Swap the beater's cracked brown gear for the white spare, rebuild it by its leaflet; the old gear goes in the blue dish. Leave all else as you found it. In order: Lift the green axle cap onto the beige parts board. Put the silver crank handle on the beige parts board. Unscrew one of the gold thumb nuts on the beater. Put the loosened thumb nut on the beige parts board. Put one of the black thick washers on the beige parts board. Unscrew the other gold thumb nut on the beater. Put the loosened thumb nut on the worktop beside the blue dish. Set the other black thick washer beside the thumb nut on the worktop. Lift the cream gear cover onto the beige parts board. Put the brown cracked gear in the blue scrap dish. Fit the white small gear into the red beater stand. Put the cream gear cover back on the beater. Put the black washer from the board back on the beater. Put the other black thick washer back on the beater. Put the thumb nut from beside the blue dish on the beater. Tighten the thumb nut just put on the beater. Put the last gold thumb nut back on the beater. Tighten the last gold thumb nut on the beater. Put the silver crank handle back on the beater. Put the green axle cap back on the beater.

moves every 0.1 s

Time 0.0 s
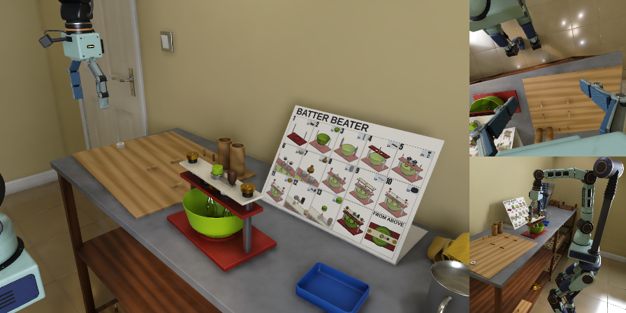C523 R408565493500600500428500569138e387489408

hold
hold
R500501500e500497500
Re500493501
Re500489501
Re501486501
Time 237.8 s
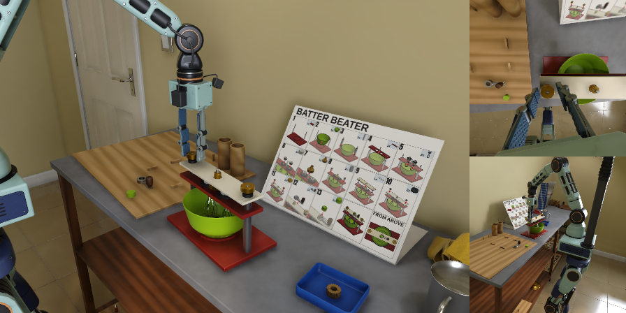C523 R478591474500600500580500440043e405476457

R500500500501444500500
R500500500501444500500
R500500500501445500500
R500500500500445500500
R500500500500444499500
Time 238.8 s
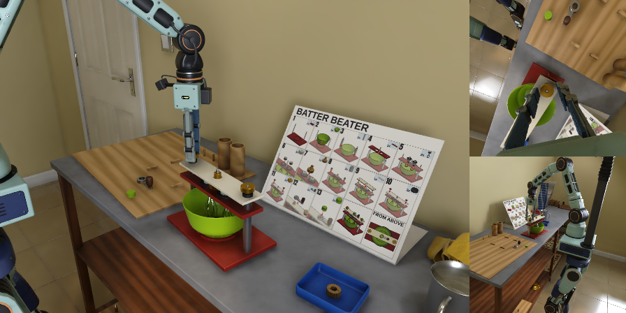C523 R478591475500600500512500599043e409474446

R500500500500445500500
R500500500500444500500e506501486
R500500500501445500500
R500500500501445500500
R500500500500445500500
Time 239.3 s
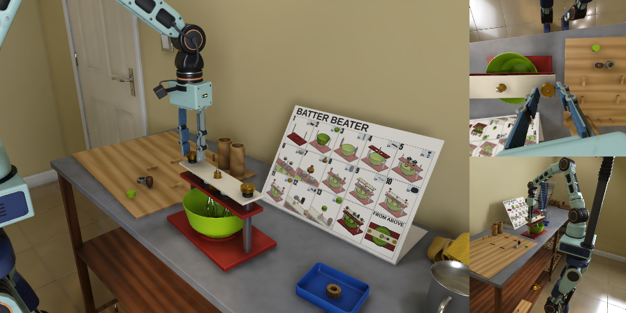C523 R478591475500600500414500552043e412475439

R500500500500444500500
R500500500500445500500
R500500500500444500500
R500500500500444500500
R500500500501445500500
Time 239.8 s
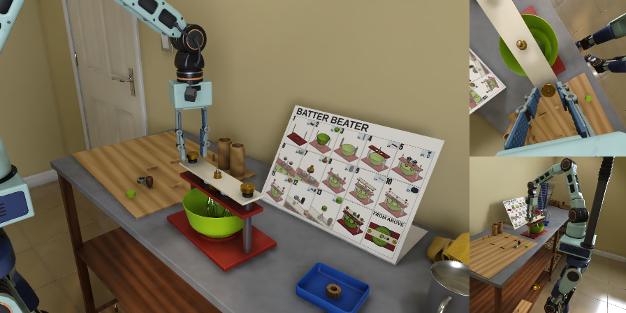C523 R478591475500600499408500461043e415476434

R500500500501445500500
R500500500500445500500
R500500500500445500500
R500500500501445500500
R500500500501444500500
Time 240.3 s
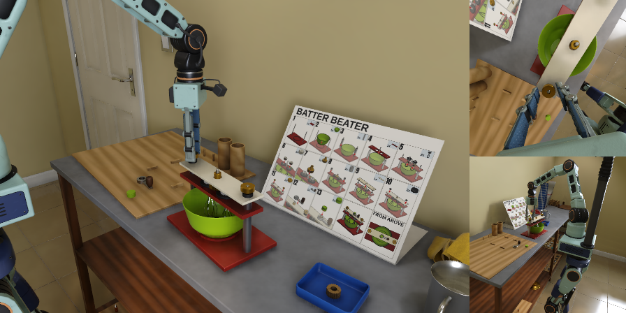C523 R478591475500600500497500400043e418478427

R500501500500447500500e508507484
R500500500500459499500
R500500500500473500500
R500500500500486500500
hold
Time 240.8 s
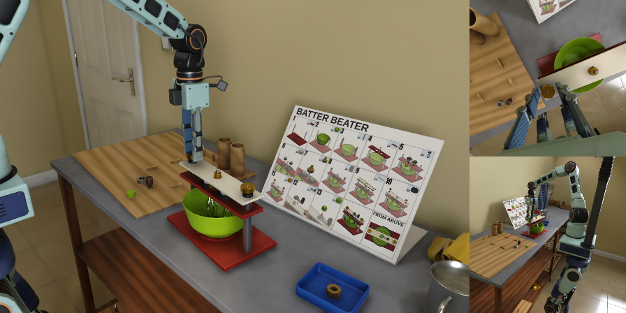C523 R478591475500600500551499414043e421480422

hold
R499500500500501500460
R500500500500500500460
R500500500500500500460
hold
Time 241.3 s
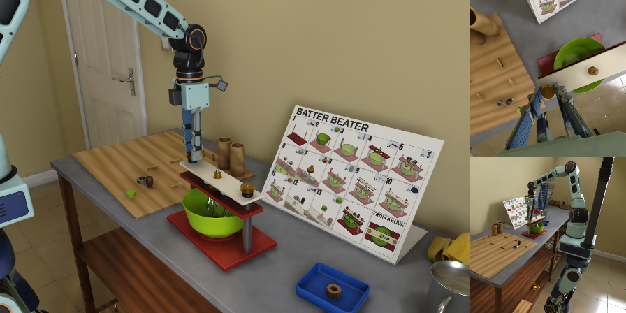C523 R478591475500600500551499414031e421480422

hold
hold
hold
hold
R500500500500522500500
R500500500500544500500
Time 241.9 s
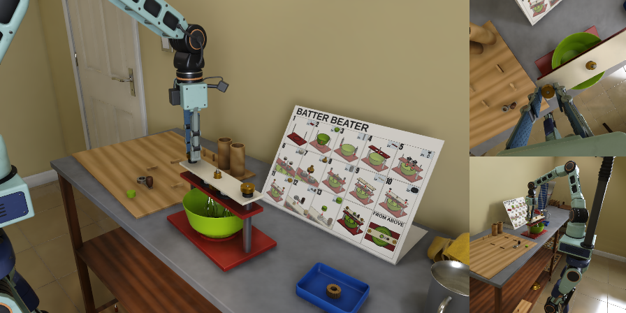C523 R478591474500600500530500405031e420480423

R500500500500553500500
R499500501500553500500
R499500501500553500500
R500500502500553500500
R500500502500552501500
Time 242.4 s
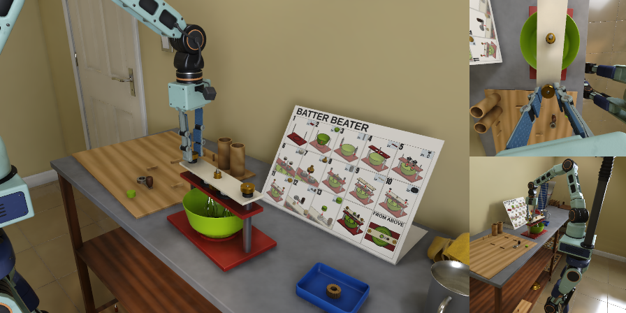C523 R478591474500600500437500423031e416477430

R500500502500553501500
R500500503500553500500
R500500503499552500500
R501500503499553500500
R501500503500553500500
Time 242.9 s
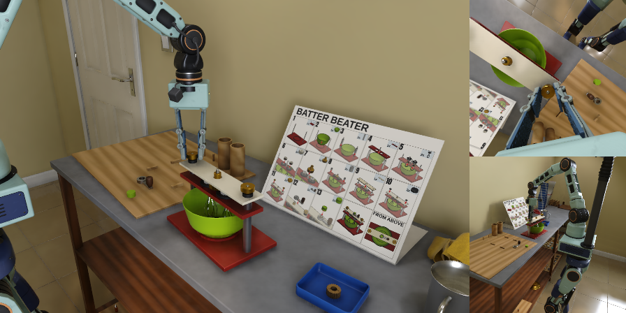C523 R477591474500600499401500512030e413475437

R501500503501554500500
R502500503500553500500
R502500503500552500500
R503500503500553500500e498499507
R503500503500553499500
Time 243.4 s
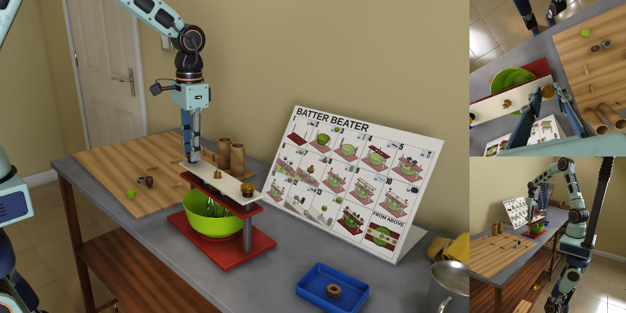C523 R477591474499600499447500585030e411475442

R503500502500553499500
R503500502500553499500
R503500502500553499500
R503500501500553499500
R503500501499554499500
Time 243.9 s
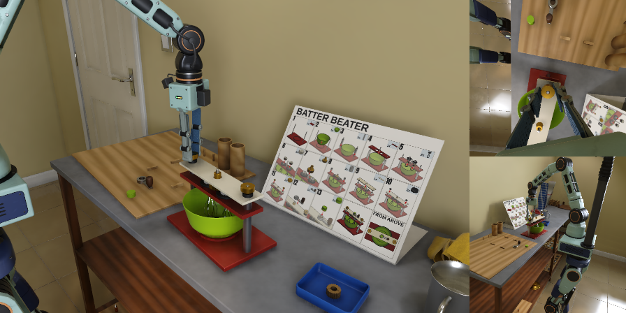C523 R477591474499600500551500586030e409474447

R503500501499554499500
R503500500499554499500
R503500500499552499500
R502500500499553500500
R502500500500553500500
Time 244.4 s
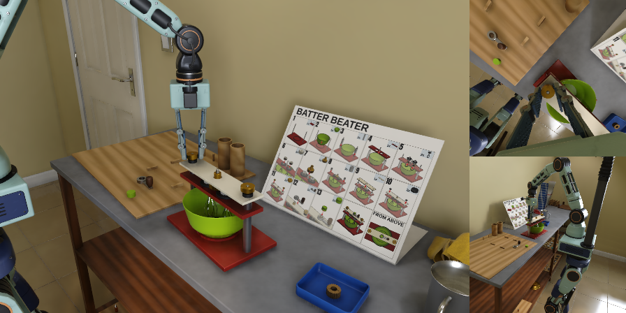C523 R477591475500600500600500503030e406475453

R502500499499553500500
R502500500499553500500e497502509
R501500500499554500500
R501500500500552500500
R501500500499551500500
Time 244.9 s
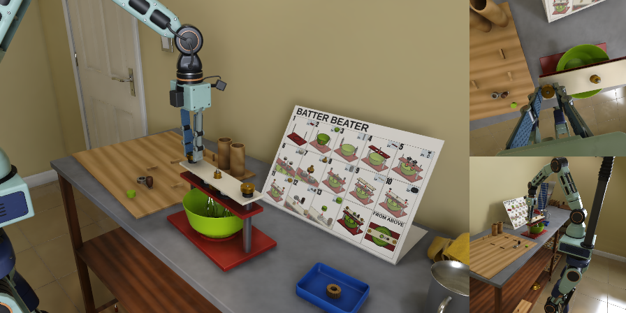C523 R478591475500600500558500419030e404476459

R500500500499540500500
R500500500500528500500e495503513
R500500500500515500500
hold
hold
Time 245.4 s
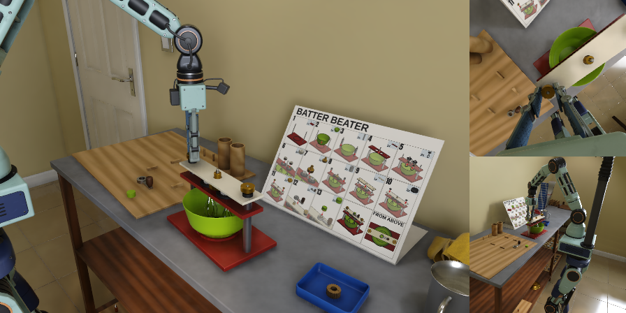C523 R478591474500600500527500404030e403477464

R499499501500501500516
hold
hold
R500500499
R501499499
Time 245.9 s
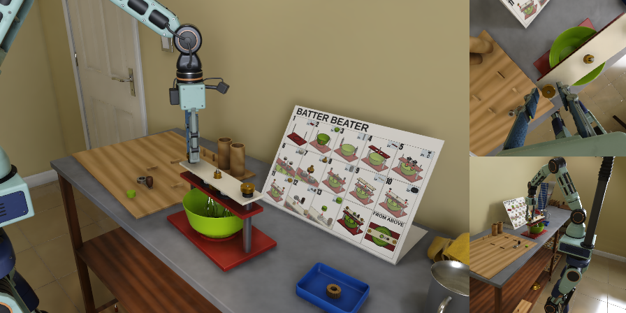C523 R478591475500600500526500403046e402477464

R500489500e493499504
R497478503500497500500e485498508
R485476515500484500500e478493504
R473482526500469500504e476488495
R465492533500459500500
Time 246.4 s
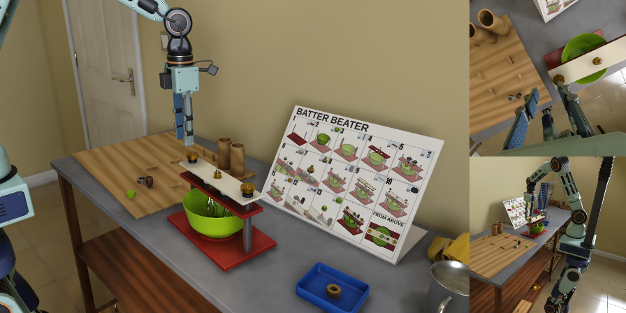C523 R470582482501600500555500416050e394474464

R463502535500455500500
R465513534500457500500
R467521532500461501500
R469528530500464501500
R470533528500466500500
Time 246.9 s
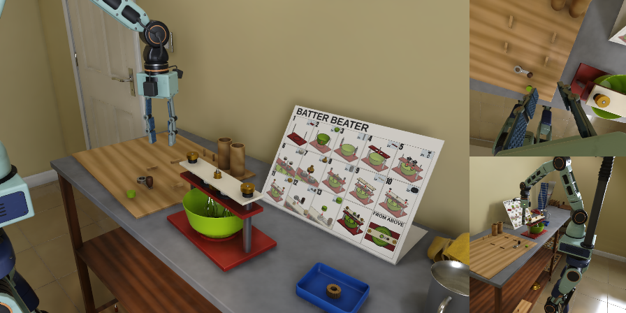C523 R451592500500600500597500477050e388472464

R471535527500467500500
R472534527501467500500
R471535528501466501500
R472534528501467501500
R473533526501468500500
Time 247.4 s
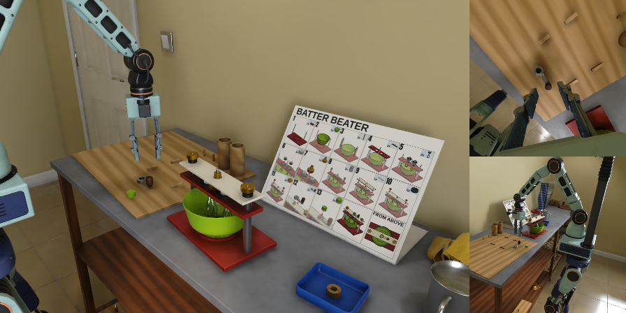C523 R436611515500600500592500539050e389478473

R475531523501470500500
R483524516501480500500
R491517509501490500500
R496509504501496500500
hold
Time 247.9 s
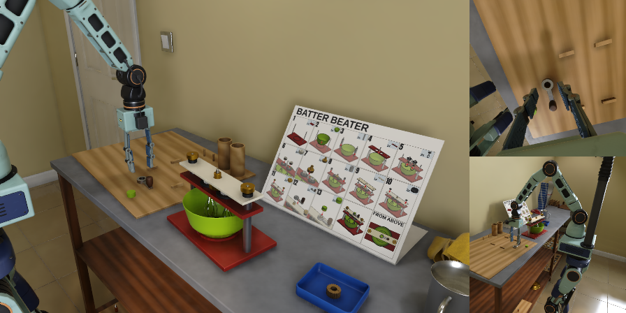C523 R429621521500600500578500562050e391483480

hold
hold
hold
R500508500
R500515499
